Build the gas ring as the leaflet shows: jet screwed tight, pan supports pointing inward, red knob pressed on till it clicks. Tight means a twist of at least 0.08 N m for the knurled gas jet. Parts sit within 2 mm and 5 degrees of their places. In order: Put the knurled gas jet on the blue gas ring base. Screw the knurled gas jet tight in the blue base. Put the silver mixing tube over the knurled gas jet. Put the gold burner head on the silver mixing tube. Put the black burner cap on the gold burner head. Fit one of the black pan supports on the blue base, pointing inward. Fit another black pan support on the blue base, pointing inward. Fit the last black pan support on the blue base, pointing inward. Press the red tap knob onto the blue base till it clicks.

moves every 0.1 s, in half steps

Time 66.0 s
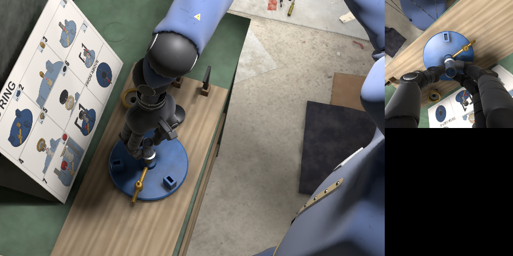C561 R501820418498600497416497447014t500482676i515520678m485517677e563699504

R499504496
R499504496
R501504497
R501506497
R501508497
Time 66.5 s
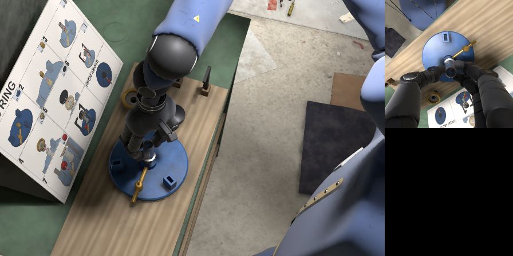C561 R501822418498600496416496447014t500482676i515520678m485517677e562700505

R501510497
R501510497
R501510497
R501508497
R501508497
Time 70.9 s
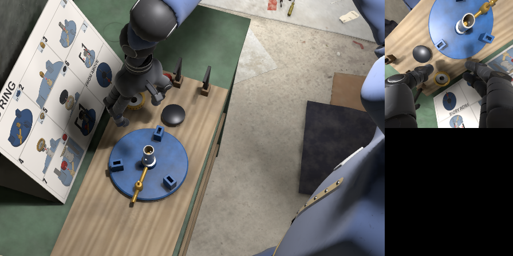C561 R493825446499600498414498448070t500453676i515545678m485545678e571704516

R477520582504502499500e515514519
R483526554e503518512
R491530527e494522509
R497524509e493516504
R500512500
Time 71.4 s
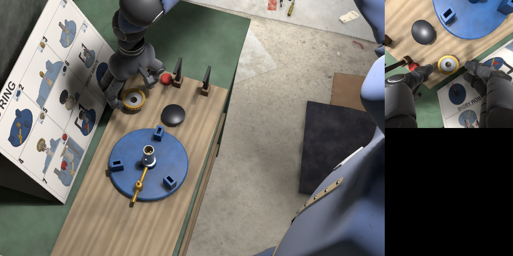C561 R489832460500600500414500449070t500453676i515545678m485545678e573707519

R502504496
hold
hold
R499502498
R499520498
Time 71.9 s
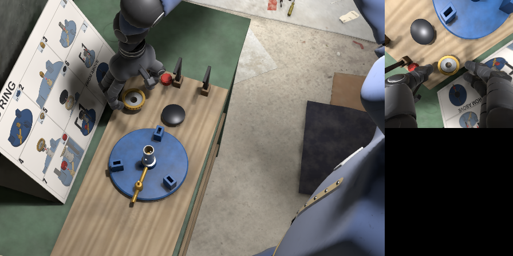C561 R489833460499600500414499449070t500453676i515545678m485545678e573708519

R502538499501500497500
R502536499
R500520500
R501506497
hold
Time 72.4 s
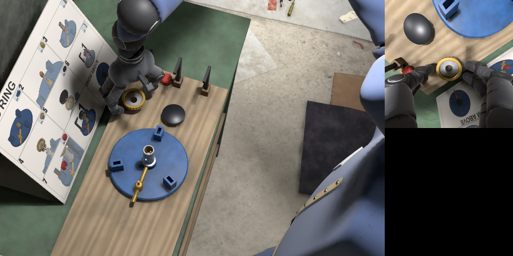C561 R489840460501600500414501449070t500453676i515545678m485545678e570713520

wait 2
Rt500504500i500496500m500496500
Rt500505500i500495500m500495500
Rt500505500i500495500m500495500
Rt500505500i500495500m500495500
Rt500505500i500495500m500495500
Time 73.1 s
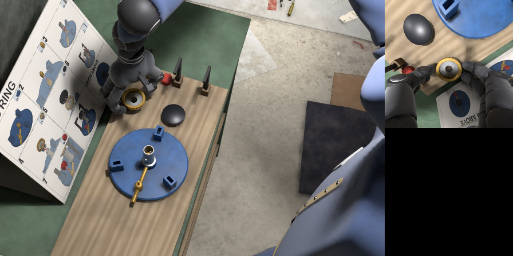C561 R489840460501600500414500449060t500458677i515540678m485540678e570713520

Rt500505500i500495500m500495500
Rt500501500i500495500m500495500
Rt500499500i500495500m500495500
Ri500500499m500495500
Rt500504499i500499499m500498499
Rt500510498i500496499m500497499
Rt500515497i500491499m500493498
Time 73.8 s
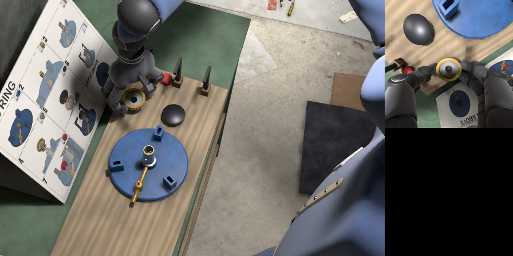C561 R489840460501600500414501449051t500461676i515536678m485534678e570713520

Rm500492498
R501492497i500490498m500491498
R500462493
R502430484e518458491
R508410464e513448480
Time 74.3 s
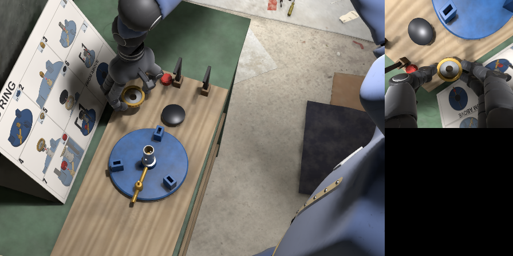C561 R489833459500600500414500449049t500463676i515535678m485534678e572708519

R513410444e507450474
R519426423e495460470
R524442408499500498500e487466465
R525456400e479476464
R527468399e473482463
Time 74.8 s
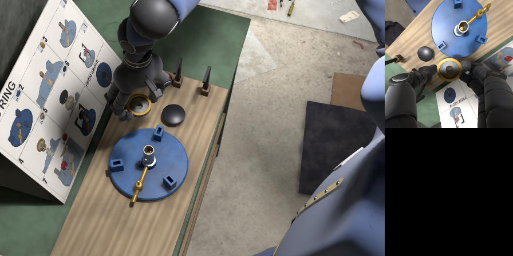C561 R495816439500600500414500449049t500463676i515535678m485534678e571697510

R524478398499500498500e466488463
R523490404498500497500e463496462
R517502424
R513510446
R506512472
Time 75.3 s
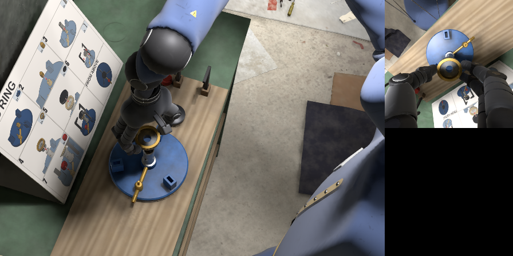C561 R500814418502600500414501449049t500463676i515535678m485534678e563695501

R503512491
R502506499
hold
hold
hold
R501500497
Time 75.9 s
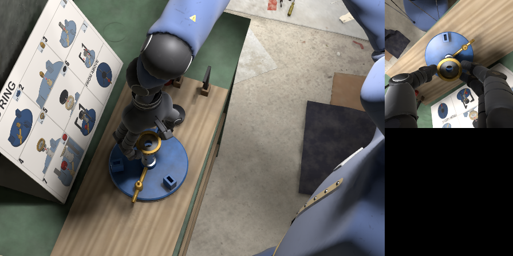C561 R500816417502600499414501449049t500463676i515535678m485534678e561697501

R502504499498500501500
R502506499
R502506499498500501500
R501504497
R501504497
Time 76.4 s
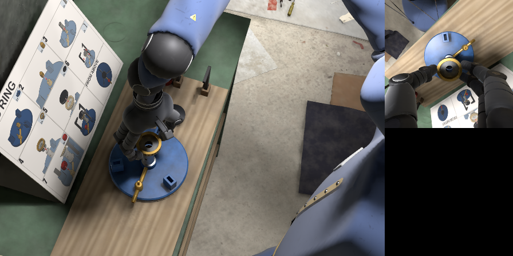C561 R500818418501600498414500449049t500463676i515535678m485534678e562699503

R501504497
R501504497
R501504497
R501506497
R501506497
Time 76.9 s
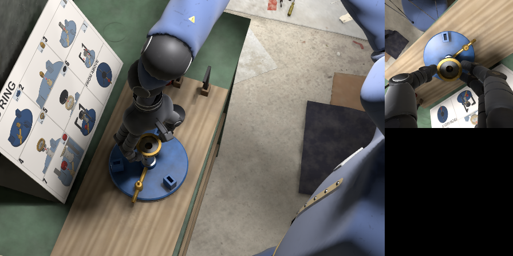C561 R500820418501600498414500449049t500463676i515535678m485534678e561700503

R501504497
R501502497
R501502497
R501502497
R501502497
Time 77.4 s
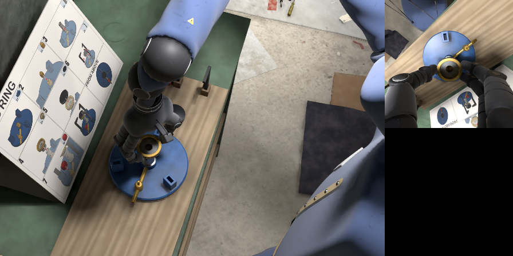C561 R500822418501600498414500449049t500463676i515535678m485534678e560701503

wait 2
Rt500506499i500495499m500496499
Rt500499500i500499500m500499500
Rt500498500i500502500m500502500
Rt500497500i500503500m500503500
Rt500497500i500504500m500504500
Rt500493500i500508500m500509500
Rt500493500
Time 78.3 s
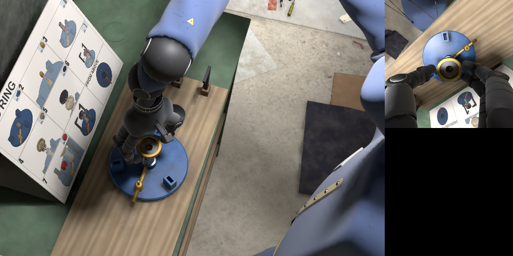C561 R500822418501600498414500449062t500457676i515541678m485541678e560701503

hold
Ri500503500m500503500
hold
R499484498e507490500
R499460498e516474499
R502446503e524470501
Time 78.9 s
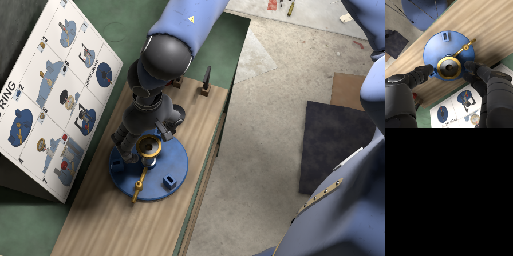C561 R500819418501600498414500449070t500453676i515545678m485545678e562698503

R507454510500502500500e527478509
R516474532500508500500e536492526
R527488563500516500500e553502549
R537502586502520499500e563512564
R540512591502524499500e564518565
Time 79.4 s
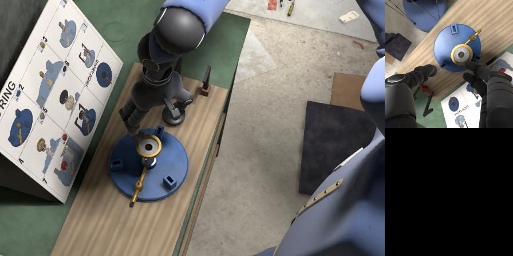C561 R505813431500600498409500458070t500453676i515545678m485545678e574696512

R540526584503526501500e559526562
R537542579503526501500e550536558
R531560566503526501500e536544551
R525572548503524501500
R516570528502518499500
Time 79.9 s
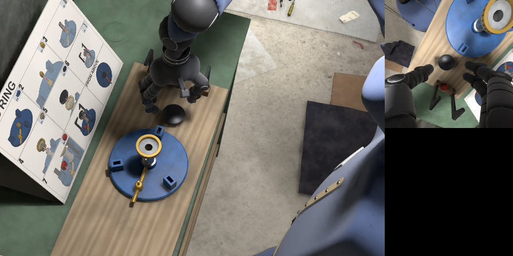C561 R514826450500600499402499480070t500453676i515545678m485545678e585705526

R507556510502510499500
R503538501503504501500
R502524496503502501500
R501510497
R501502497
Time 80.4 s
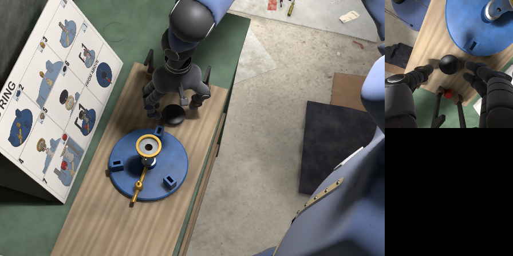C561 R515836452500600500401500485070t500453676i515545678m485545678e582712528

hold
R501498497
hold
R498510497
R497532495e487520502
R495540496
R496530498500498500500
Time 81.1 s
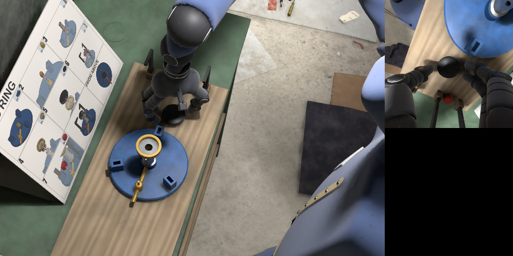C561 R515841451500600500401500485070t500453676i515545678m485545678e580715528

R499514498
R502504496
hold
hold
hold
Rt500505500i500495500m500495500
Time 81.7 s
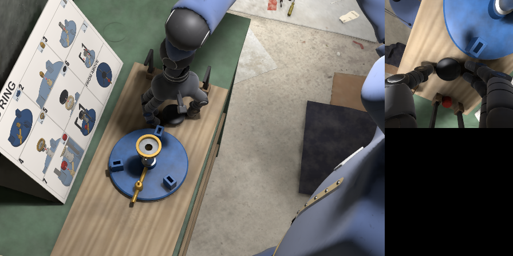C561 R515843451500600500401500484070t500453676i515545678m485545678e579717528

hold
Rt500505500i500495500m500495500
Rt500505500i500495500m500495500
Rt500505500i500495500m500495500
Rt500499500i500495500m500495500
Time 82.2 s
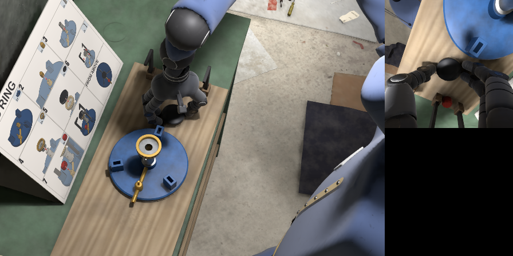C561 R515843451500600500401500484056t500460676i515539678m485538678e579717528

Rt500498500i500495500m500495500
Ri500495500m500499500
Ri500495500m500501500
Ri500499500m500499500
Rt500505499i500497499m500496499
Rt500510498i500494498m500492498
Rt500513498i500491498m500490498
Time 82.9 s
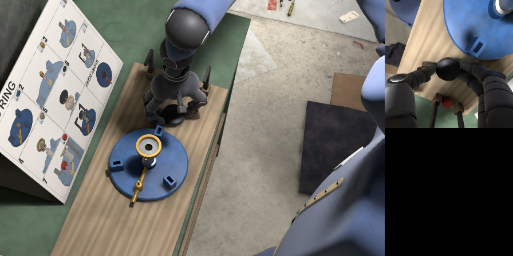C561 R515843451500600500401500484051t500460676i515533678m485534678e579717528

hold
Rt500512498i500491498
Rm500491498
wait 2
R501462497
R501424497e527454494
R501396497e539436491
R501394494500492500500e537440488
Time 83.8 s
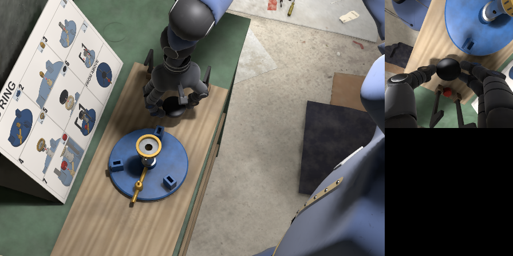C561 R515831451500600500401500484051t500460676i515533678m485534678e584708527

R495408482499470498500e520446480
R486424464499446498500e498450468
R478448448501434497500e477460460
R474462438500430500500e466468455
R474476438500430500500e463476458
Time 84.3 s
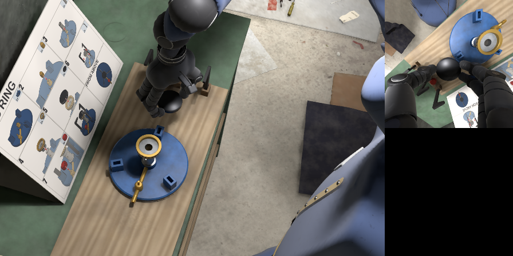C561 R511814442500600500418500442051t500460676i515533678m485534678e582696518

R477482439500428500500e463478458
R477488439499430498500e459482455
R476490437499430498500e458484454
R473496434500432500500e456486450
R475500435500434500500e456490450
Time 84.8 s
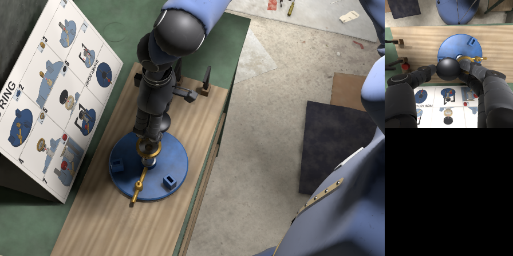C561 R504811426502600500469501405051t500460676i515533678m485534678e571690504

R477504443500446500500e460494457
R483508456500462500500e469500470
R491512472498480501500e480506484
R498512489e490510499
R502506496e496510505
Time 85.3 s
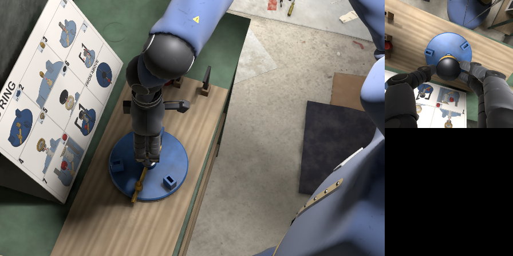C561 R500814417502600500499500400051t500460676i515533678m485534678e564689497

hold
hold
hold
R501500497
R499504498501500502500
R498506497
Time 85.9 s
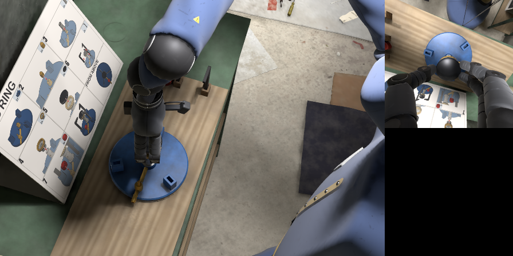C561 R501815417501600500498500400051t500460676i515533678m485534678e564690497

R498506497503500501500
R499506496
R499506496
R501504497
R502504499
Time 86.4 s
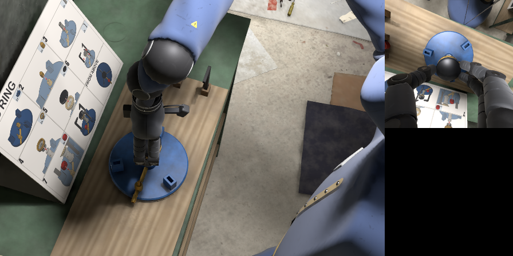C561 R500817417501600501498501400051t500460676i515533678m485534678e562691496

hold
R501502497
R498504497
R499504498
R501502497
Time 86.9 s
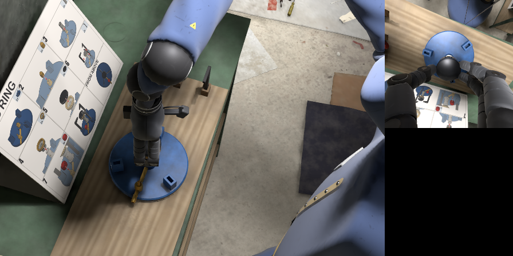C561 R500819417501600501498501400051t500460676i515533678m485534678e561692497

R501502497
hold
R501498497
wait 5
Rt500511498m500492499
Rt500505499i500496499m500496499
Rt500499500i500501500m500501500
Rt500498500i500502500m500502500
Rt500497500i500503500m500503500
Rt500497500i500504500m500504500
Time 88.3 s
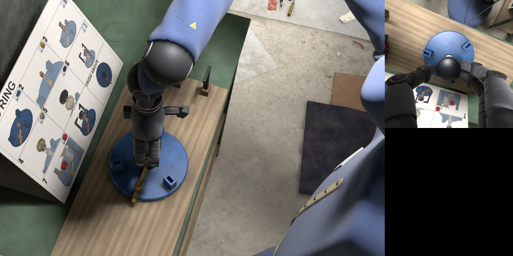C561 R500819417501600501498501400055t500458676i515535678m485536678e561692497

Rt500493500i500510500m500509500
Rt500495500m500509500
Rt500498500
hold
hold
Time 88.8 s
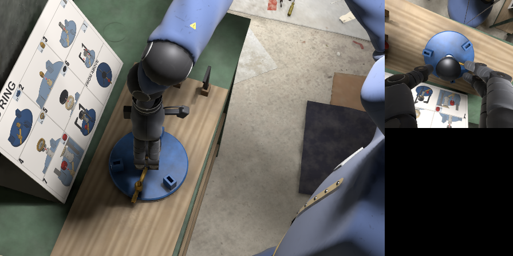C561 R500819417501600501498501400070t500453676i515545678m485545678e561692497

R503480501500496500500
R508450505500488500500
R523436524500474500500
R541442552500458500500e577460538
R553456578500444500500e593466551
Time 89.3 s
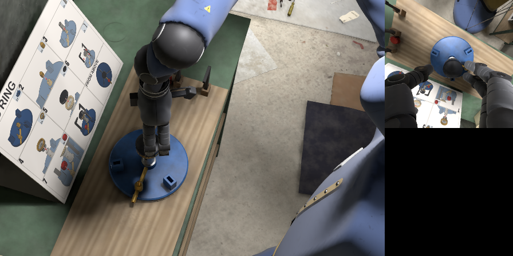C561 R503810421500600501512501401070t500453676i515545678m485545678e572685501

R557468584500436500500e598476555
R560480585500432500500e597488556
R562488584500430500500e597492554
R564494587501430497500e597498554
R564498587501430497500e596504552
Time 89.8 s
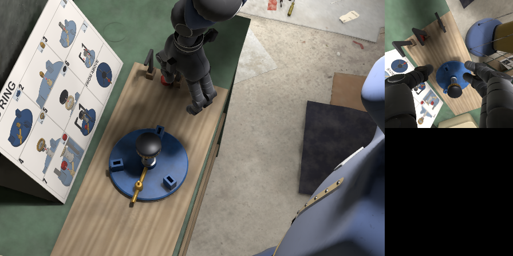C561 R520804446499600500570501429070t500453676i515545678m485545678e598681515

R562506588502434499500e594512553
R561518587502442499500e589520552
R549528571502456499500e566526543
R531536544502470499500e535526532
R514532517502484499500e509520518
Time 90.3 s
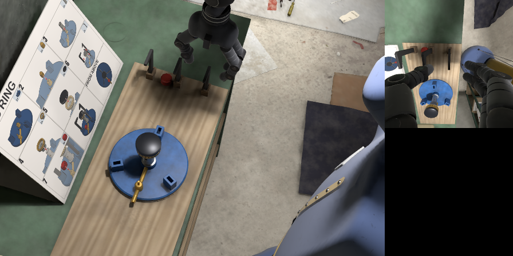C561 R534809466499600499595501468070t500453676i515545678m485545678e618686527

R506522501
R501510497
hold
hold
hold
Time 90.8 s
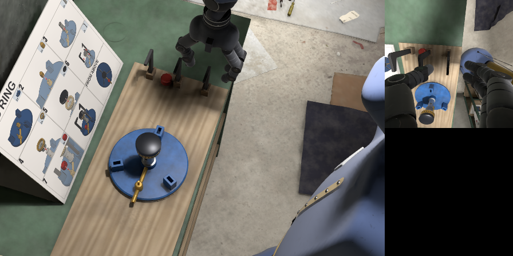C561 R535813467500600500595500470070t500453676i515545678m485545678e617687528

R499500496t500501500i500499500m500499500
R497516495t500509500i500491500m500491500
R495534496t500512500i500488500m500488500
R496532498t500512500i500488500m500488500
R498520497t500512500i500488500m500489500
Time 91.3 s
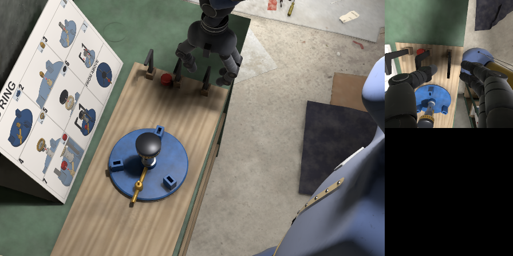C561 R534818467500600500595500470053t500462677i515537678m485537678e614690529

R501506497t500507500i500494500m500493500
Rt500503499i500498500m500498500
Rt500502500i500498500m500498500
Rt500504500i500496500m500496500
hold
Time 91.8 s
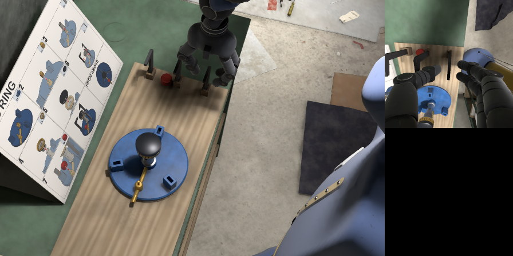C561 R534819467500600500595500470034t500472676i515528678m485528678e613691529

Rt500501500i500499500m500499500
Rt500505499i500496499m500496499
Rt500504500i500496500m500496500
hold
Rt500503501i500497501m500497501
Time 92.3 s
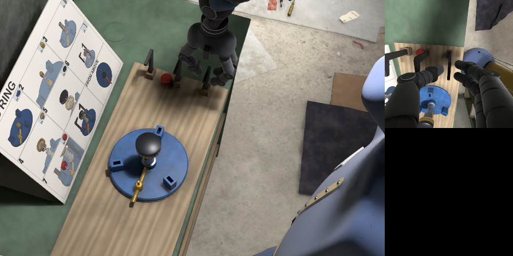C561 R534819467500600500595500470023t500478676i515522678m485523678e613691529

Rt500504501i500496501m500496501
Rt500504500i500496500m500496500
Rt500505500i500495500m500495500
Rt500505500i500494500m500494500
Rt500505500i500495500
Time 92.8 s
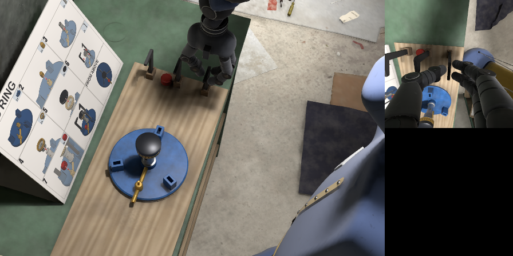C561 R534819467500600500595500470010t500484677i515516678m485516678e613691529

Rt500505500i500494500m500495500
Rt500505500i500494500m500494500
Rt500501500i500499500m500494500
Rt500504498i500497498m500497498
Rt500510496i500493497m500494497
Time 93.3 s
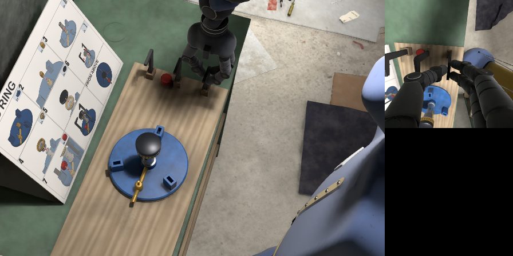C561 R534819467500600500595500470004t500486677i515513678m485512678e613691529

Rt500515493i500489495m500491495
Rt500515493i500488495m500490495
Rt500515493i500487495m500489495
hold
hold
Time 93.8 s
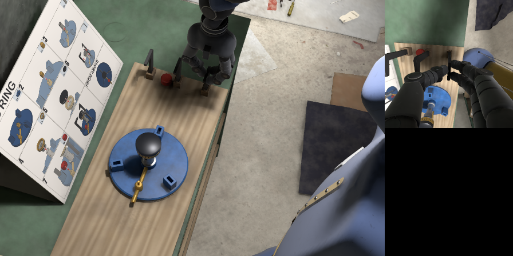C561 R534819467500600500595500470002t500488676i515512678m485512678e613691529

R499478496i500488495
R499458496e518478491
R499444496
R500442493
R496452483502508499500
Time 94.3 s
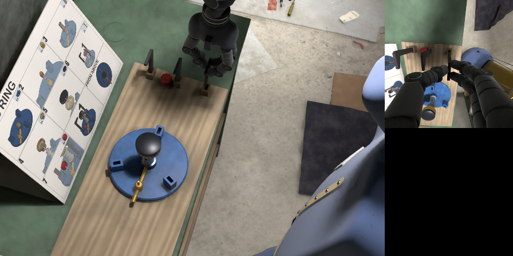C561 R534809466499600500595501470002t500488676i515512678m485512678e617686527

R489464472502522499500
R478478448500542500500e466486477
R471484430500562500500e448488472
R470488422500572500500e437492469
R471490423500574500500e438496471
